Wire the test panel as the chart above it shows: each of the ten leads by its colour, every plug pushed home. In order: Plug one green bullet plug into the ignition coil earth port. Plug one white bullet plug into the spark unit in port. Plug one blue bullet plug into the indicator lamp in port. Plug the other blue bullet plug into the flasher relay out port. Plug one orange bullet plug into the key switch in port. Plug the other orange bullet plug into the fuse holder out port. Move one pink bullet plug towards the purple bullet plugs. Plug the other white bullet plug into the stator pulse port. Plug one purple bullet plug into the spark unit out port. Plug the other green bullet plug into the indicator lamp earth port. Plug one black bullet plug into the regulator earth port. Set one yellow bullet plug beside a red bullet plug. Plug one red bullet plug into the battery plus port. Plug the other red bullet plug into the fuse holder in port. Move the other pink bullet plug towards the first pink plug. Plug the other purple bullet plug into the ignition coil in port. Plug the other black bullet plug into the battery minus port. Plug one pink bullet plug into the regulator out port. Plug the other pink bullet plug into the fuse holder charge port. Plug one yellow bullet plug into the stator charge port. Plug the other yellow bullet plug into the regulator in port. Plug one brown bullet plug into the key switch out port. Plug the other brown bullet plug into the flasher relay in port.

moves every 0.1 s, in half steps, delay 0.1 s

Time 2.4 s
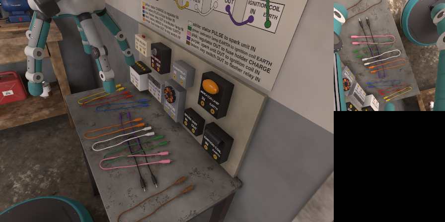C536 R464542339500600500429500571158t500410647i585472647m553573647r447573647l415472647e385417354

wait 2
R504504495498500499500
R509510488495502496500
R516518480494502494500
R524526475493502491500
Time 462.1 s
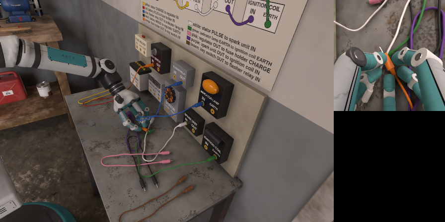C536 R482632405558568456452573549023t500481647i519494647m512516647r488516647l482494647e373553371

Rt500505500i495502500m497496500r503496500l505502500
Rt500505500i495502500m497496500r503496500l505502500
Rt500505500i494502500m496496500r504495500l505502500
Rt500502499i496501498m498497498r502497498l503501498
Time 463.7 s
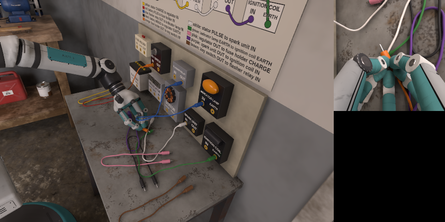C536 R482632405558568456452573549010t500488647i511496647m508511648r491511648l488496647e373553371

R501494498
R501492498m496497498r505497498
R499490497m495497498
R499488497m495497497r505497497
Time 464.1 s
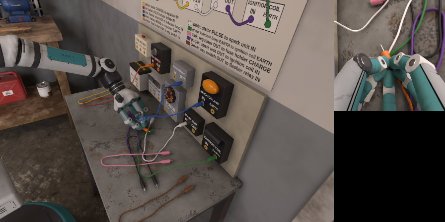C536 R482631405558568456452573549010t500488647i511496647m508510648r492510648l488496647e373553371

R501488498r506497497
R501490498
R499492497m495497497
Rm494497497r506497497
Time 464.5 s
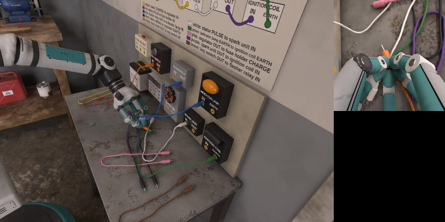C536 R482629405558568456452573549009t500488647i511496647m508510647r492510647l488496647e372553370

hold
Rm494497496r507497496
hold
Rm493497496
R498502499
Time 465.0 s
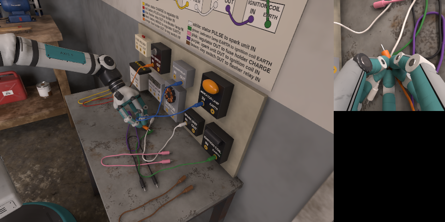C536 R482629405558568456452573549008t500488647i511496647m508509647r493509647l488496647e372553370

R498506499
R496508499
R496508499m492497497r507498497
R498508499
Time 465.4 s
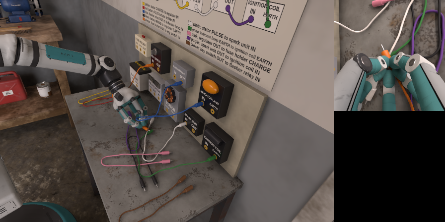C536 R482630405558568456452573549008t500488647i511496647m508509647r493509647l488496647e372553370

R500508500t500499500i501500500m493498497r506499497l499500500
R501506498t500496500i505499500m495502497r504503497l496499500
Rt500493499i507498499m498505496r502506496l493498499
Rm499506496r501507497
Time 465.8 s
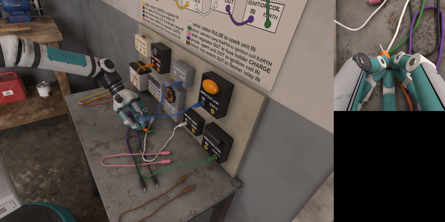C536 R482632405558568456452573549010t500486647i513495647m508510647r492510646l487496647e373553371

Ri504499500m499506498r501507498
Rm499504499
Rm500502500r500503500
Rr500501501
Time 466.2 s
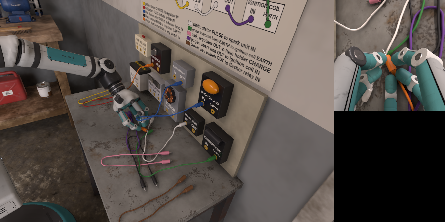C536 R482632405558568456452573549023t500481646i518494646m509517644r491517644l481494646e373553371

Rm500500501r499500502
Rm501500501
Rm502499502r498498502
hold
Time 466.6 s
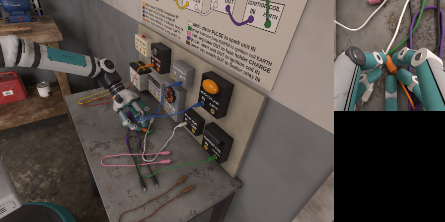C536 R482632405558568456452573549025t500480646i518494646m509518645r490518645l481494646e373553371

Rm502498501
Rr500499500
Rr500499500
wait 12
R498500499499498502500i499500500r501499500
R496500501499496504500m499499500r501498499l501500500
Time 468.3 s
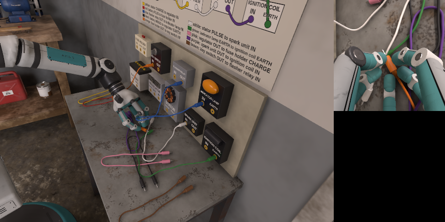C536 R482632405558568456452573549024t500480646i518494646m512516646r488516647l481494646e373553371

R496500501498496506500t500504498i494502497m496495497r504494497l506502497
R496500501498496506500t500502500i499501500m499499500r501499500l502501500
Rt500502500i497501499m498498499r502497499l503501499
Rt500504498i494502497m496495497r504495497l505502497
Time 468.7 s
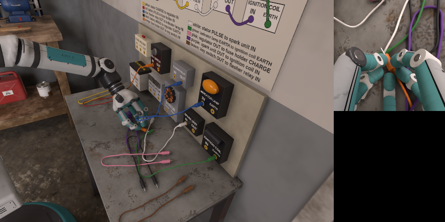C536 R481632405557569456448572546017t500483645i515495645m510513645r491513645l484495645e373553371

Rt500501501i500500501m500500501r500500501l500500501
Rt500502501i499500502m499499502r501499502l501500502
Rt500501502m502504502r498504502
Rt500500501i500500501m500501500r501500500l499500500
